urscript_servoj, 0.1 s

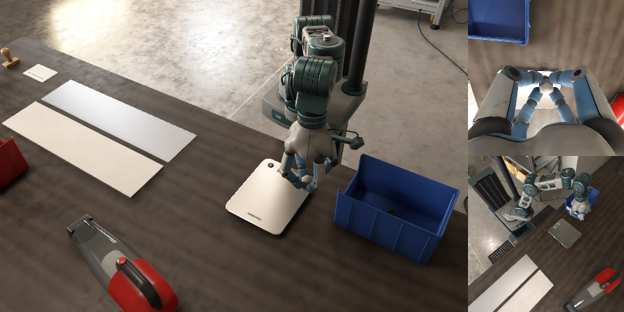R joints -31 -1 21 61 22 89 50, 588 300 164, 12 7 -99, 77 -64 5, 22, tips 0 -20 156, 20 0 156, 0 21 156, -21 0 156. Torso joints 589. Camera 1167 551 883, -55 -44 -71, -57 82 -6
servoj([-0.5468, -0.0234, 0.3751, 1.0681, 0.3918, 1.5609, 0.8683])
rq_move(220)
set_thumb([0.000, -0.020, 0.156])
set_index([0.020, 0.000, 0.156])
set_middle([0.000, 0.021, 0.156])
set_ring([-0.021, 0.000, 0.156])
set_torso([0.589])

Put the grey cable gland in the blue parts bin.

servoj([-0.7545, 0.1614, 0.3476, 1.0817, 0.2615, 1.5756, 1.0487])
rq_move(243)
set_thumb([0.000, -0.013, 0.153])
set_index([0.007, 0.000, 0.150])
set_middle([0.000, 0.008, 0.150])
set_ring([-0.007, 0.000, 0.150])
